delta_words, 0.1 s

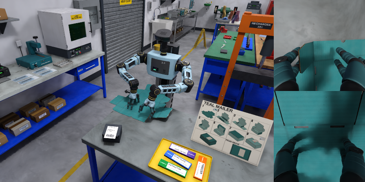R -11 935 1329, 0 100 0, 50 0 87, 112, tips 19 -66 131, 19 66 131, -19 67 131, -19 -67 131. L 91 888 1138, -29 95 -11, -83 -19 52, 86, tips 18 50 131, 19 -52 131, -19 -51 131, -19 50 131. Base. Camera 950, 1 51 86, 100 -2 0

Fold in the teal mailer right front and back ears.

R down 5 tipaway 0t500500500i500499501m500499501r500500500 L left 39 up 14 away 24 tipaway 3 cw 1 tipleft 6 close 3t500500500i500503501m500500500r500500499 B500500500
